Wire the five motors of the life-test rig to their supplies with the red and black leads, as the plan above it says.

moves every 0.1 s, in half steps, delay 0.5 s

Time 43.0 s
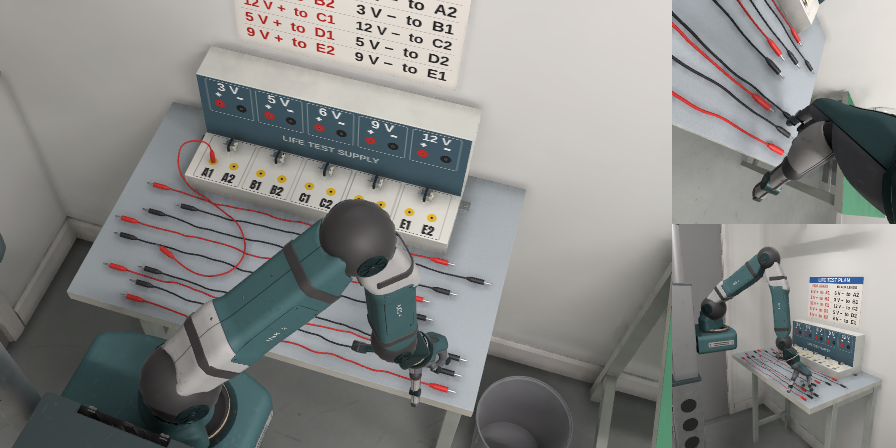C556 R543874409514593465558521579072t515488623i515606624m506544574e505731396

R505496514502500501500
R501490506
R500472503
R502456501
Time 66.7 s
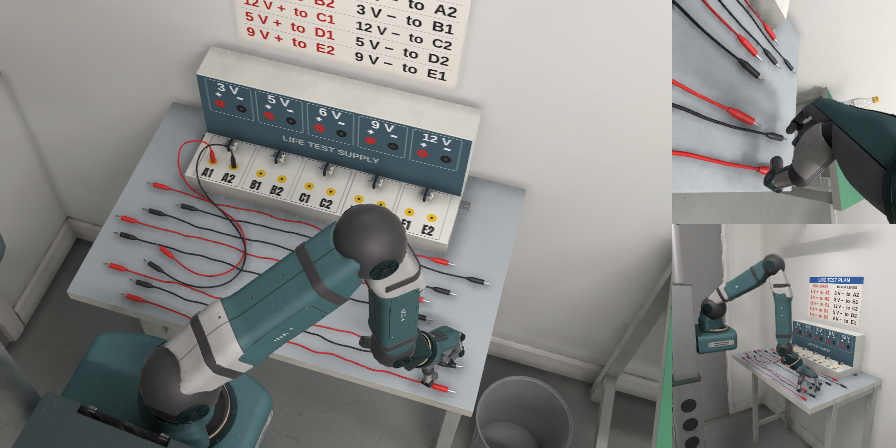C556 R551877415523595477568501573025t517520607i516576608m506543574e510738399

Ri500499500
Rt500506498i501492497m500500498
R502502501t500501500i500499500m500500501
R507512510496492495500t501506498i501494498m500500499
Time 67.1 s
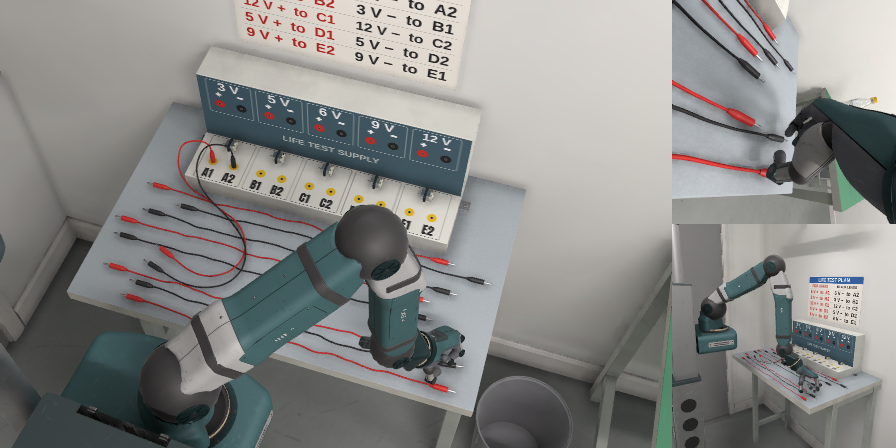C556 R551877416523595478568500573014t517527606i517568606m506543573e510739399

R512524517493486492500t500499501i499502501m500500501
R512524514495490494500
R505520506t500502501i500497501
R500514503i500496501
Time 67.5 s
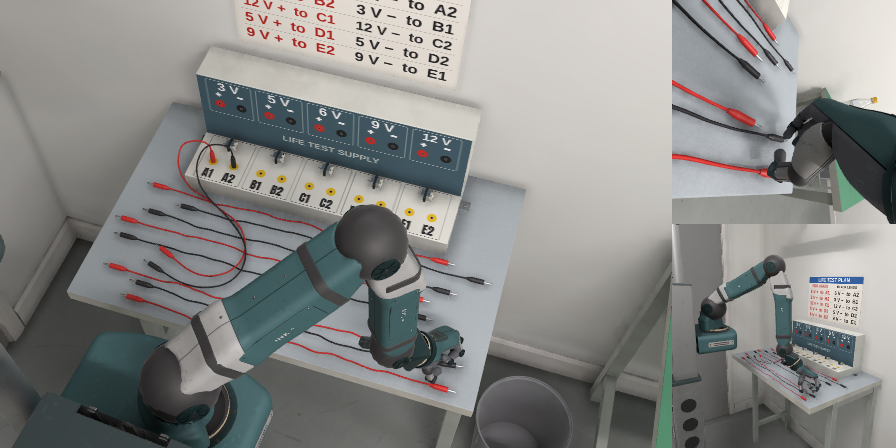C556 R551877416523595478568500573009t517530606i518563606m506544573e510739399

R499510502t500504500i500496501
Rt500504500i500496501
Rt500501500i500496501
R497510498t501500499i500498499
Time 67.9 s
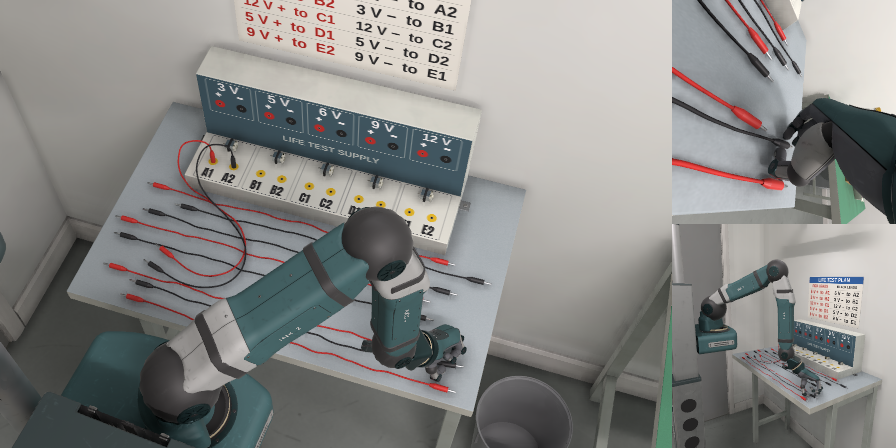C556 R553881418529593476563500578009t517530606i518564607m506543574e512743401

R495512496t502506496i502493496m500500497
Rt502512493i502488493
Rt502513493m500500497
Rt501513494i502487494m500500497
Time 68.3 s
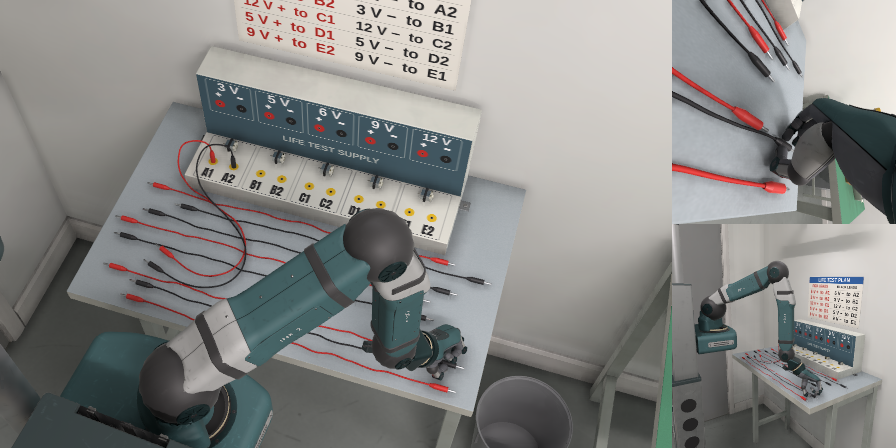C556 R554882419529593477563499578002t517535606i518559607m506543574e512745402

Rm500500497
Ri502487494m500500497
Rm500500497
hold
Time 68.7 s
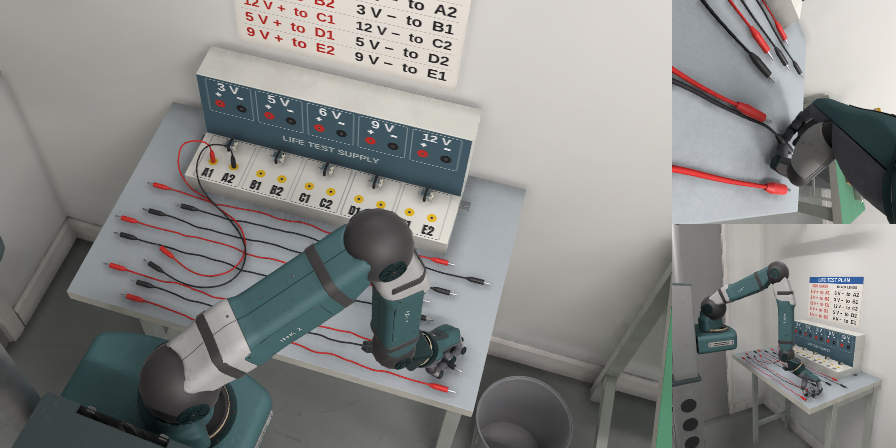C556 R553882419529593477563499578000t518536604i519558605m506544571e512745402

Rm500500497
R502508494
R502500494
R502490494i500487493m500501498
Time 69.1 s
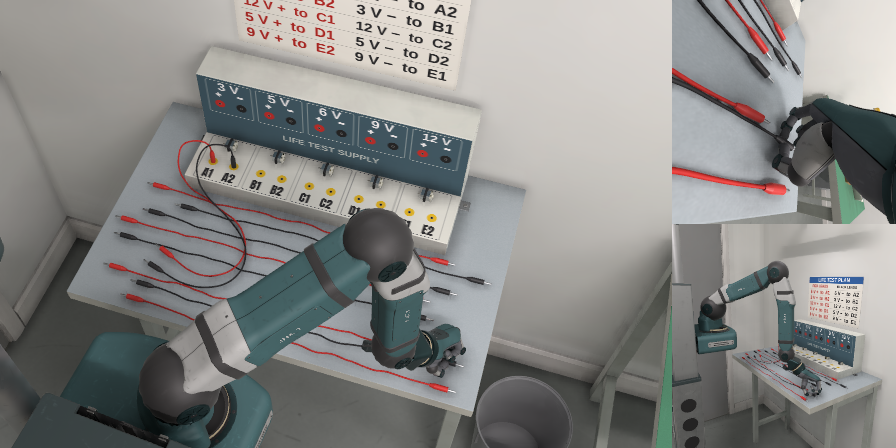C556 R553882419529593477563499577000t517538603i522557605m506544568e512745402

R501470496
R499446502500500500500t502507497i499491495
R494426518503500500500t502503499i499495497m500501499
R489418534507498500500
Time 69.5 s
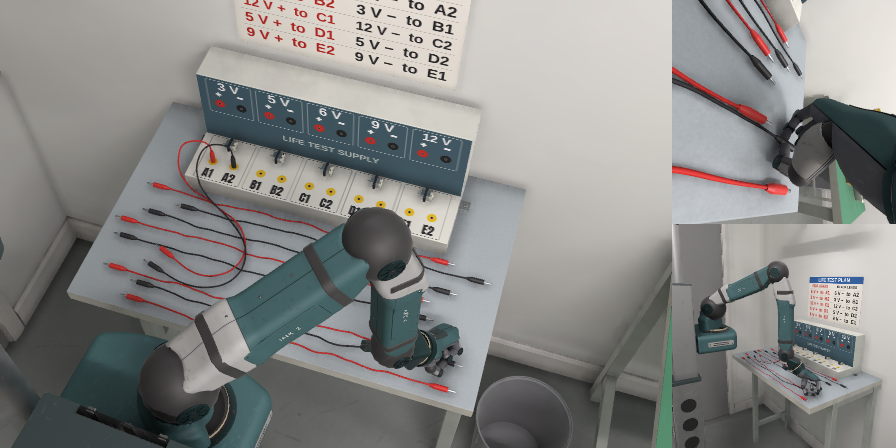C556 R553882420529593477563499578000t516538603i521557606m506544565e512745402

R480424555510498500500i501494496
R474436573514496501500t501507497i501492495
R469448587517496501500t500508496i501491494
R467456593519496502500t500507497i502492495
